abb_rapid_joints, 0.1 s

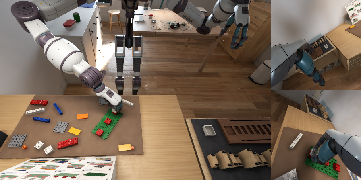R joints 92 46 -105 98 80 -31 -5, 681 -109 62, 1 0 -100, 52 85 0, 15, tips 21 33 153, 23 84 156, 9 54 83. L joints 8 59 44 127 70 -100 14, 455 544 411, 0 0 -100, -100 0 0, 119, tips 21 13 152, 30 -130 154, 6 -130 154. Torso joints 532. Base. Camera 1140 -51 748, -66 9 -74, 6 100 6
T_ROB_R: MoveAbsJ [92.3,46.2,-104.8,98.2,79.8,-30.8,-5.0], vmax, fine, tool0;
T_ROB_R: g_MoveTo 15.3;
T_ROB_R: Set_thumb [21.2,33.3,153.5];
T_ROB_R: Set_index [23.3,83.6,155.6];
T_ROB_R: Set_middle [8.9,54.4,82.5];
T_ROB_L: MoveAbsJ [8.2,59.3,44.4,127.0,70.5,-100.1,13.6], vmax, fine, tool0;
T_ROB_L: g_MoveTo 119.0;
T_ROB_L: Set_thumb [21.4,13.5,151.9];
T_ROB_L: Set_index [29.9,-129.6,153.6];
T_ROB_L: Set_middle [5.7,-130.1,154.5];
Set_torso [532.1];
Set_base [0.0,0.0,0.0];

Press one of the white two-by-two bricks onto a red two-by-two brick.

T_ROB_R: MoveAbsJ [92.8,46.5,-104.5,98.6,80.1,-31.5,-5.0], vmax, fine, tool0;
T_ROB_R: g_MoveTo 16.4;
T_ROB_R: Set_thumb [21.2,32.3,153.5];
T_ROB_R: Set_index [23.3,83.8,154.9];
T_ROB_R: Set_middle [8.9,54.4,82.4];
T_ROB_L: MoveAbsJ [8.2,59.3,44.5,127.0,70.5,-100.1,13.6], vmax, fine, tool0;
Set_base [0.1,0.0,0.0];
